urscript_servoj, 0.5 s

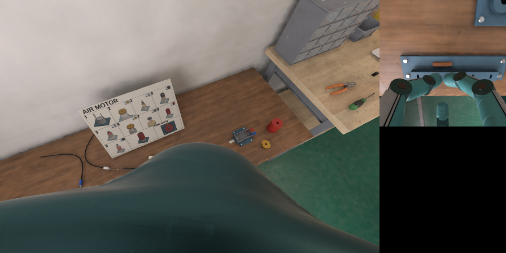R joints -114 27 65 -16 -55 -154, -107 480 56, 0 0 -100, 5 -100 0, 28, tips 0 -10 153, 9 5 153, -39 23 153. Torso joints 727. Base. Camera 92 9 840, 44 6 -90, 14 -99 0
servoj([-1.9920, 0.4725, 1.1336, -0.2840, -0.9638, -2.6889])
rq_move(207)
set_thumb([0.000, -0.010, 0.153])
set_index([0.009, 0.005, 0.153])
set_middle([-0.039, 0.023, 0.153])
set_torso([0.727])
set_base([0.000, 0.000, 0.0000])

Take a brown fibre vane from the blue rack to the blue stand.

servoj([-1.9902, 0.4725, 1.1289, -0.2833, -0.9599, -2.6900])
rq_move(194)
set_thumb([0.000, -0.016, 0.152])
set_index([0.014, 0.008, 0.153])
set_middle([-0.040, 0.023, 0.153])
set_base([0.000, 0.000, 0.0001])
